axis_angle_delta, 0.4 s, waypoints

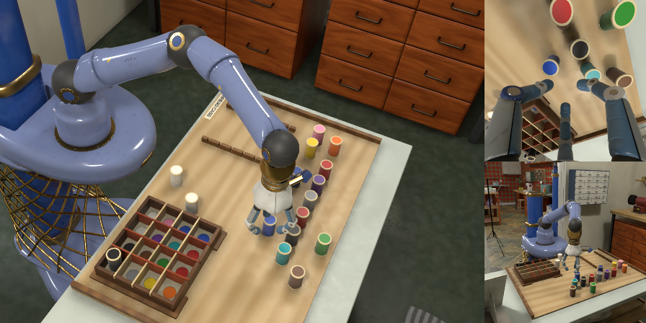R 633 -78 106, 0 -1 -100, 49 -87 1, 43, tips 0 -30 146, 25 15 147, -26 15 147. Base. Camera 849 -806 1172, -25 61 -75, 90 43 6

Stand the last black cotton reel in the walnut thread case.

position: 5.2 4.0 -1.2; rotation: 0.29 0.06 0.95 1.5; gripper: 4.3; thumb: 0.0 0.0 0.0; index: 0.0 0.0 0.0; middle: 0.0 0.0 0.0
base: 0.0 -0.1 0.0
